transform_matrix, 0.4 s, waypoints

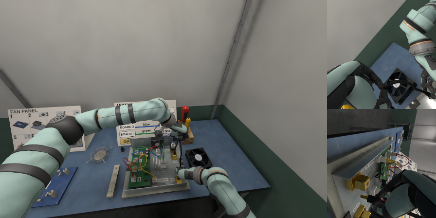R 410 -74 83, 73 10 -67, -13 99 0, 0, tips 12 31 103, 13 50 104, 5 37 55. L 455 -59 240, 0 0 -100, -13 99 0, 0, tips 15 -32 91, 16 -46 92, 5 -37 53. Base. Camera 123 2 643, 82 3 -57, 3 -100 0
right matrix: -0.665 -0.134 0.735 0.410 -0.090 0.991 0.099 -0.074 -0.741 0.000 -0.671 0.083; gripper: 0.000; thumb: 0.012 0.031 0.103; index: 0.013 0.050 0.104; middle: 0.005 0.037 0.055
left matrix: -0.991 -0.135 -0.003 0.455 -0.135 0.991 -0.003 -0.059 0.003 -0.003 -1.000 0.240; gripper: 0.000; thumb: 0.015 -0.032 0.091; index: 0.016 -0.046 0.092; middle: 0.005 -0.037 0.053
base: 0.000 0.000 0.000

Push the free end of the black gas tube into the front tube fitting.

right matrix: -0.666 -0.134 0.734 0.408 -0.080 0.991 0.108 -0.073 -0.742 0.013 -0.671 0.090; thumb: 0.017 0.052 0.094; index: 0.017 0.029 0.094; middle: 0.005 0.037 0.054
left matrix: -0.991 -0.134 -0.002 0.455 -0.134 0.991 -0.003 -0.059 0.003 -0.003 -1.000 0.241; thumb: 0.015 -0.039 0.087; index: 0.017 -0.039 0.088; middle: 0.005 -0.038 0.053
